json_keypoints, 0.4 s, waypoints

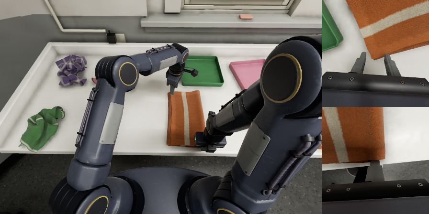R 265 -189 24, 0 0 -100, -4 -100 0, 0. L 576 -71 60, 0 0 -100, -91 42 0, 42. Base. Head 0 56. Camera 44 -1 681, 56 0 -83, 0 -100 0
{"right": {"points": [265.0, -189.0, 144.2, 265.7, -178.9, 24.2, 264.8, -198.9, 24.2]}, "left": {"points": [576.2, -70.9, 179.7, 548.3, -57.5, 59.6, 604.5, -83.7, 59.7]}, "base": [0.0, 0.0, 0.000], "head": [0.001, 0.979]}

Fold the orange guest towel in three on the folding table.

{"right": {"points": [265.8, -190.1, 160.3, 266.5, -178.1, 40.3, 265.5, -202.0, 40.3]}, "left": {"points": [576.9, -69.9, 179.9, 568.2, -40.6, 59.8, 584.8, -100.3, 60.0]}, "base": [0.0, 0.2, 0.000], "head": [0.000, 0.979]}
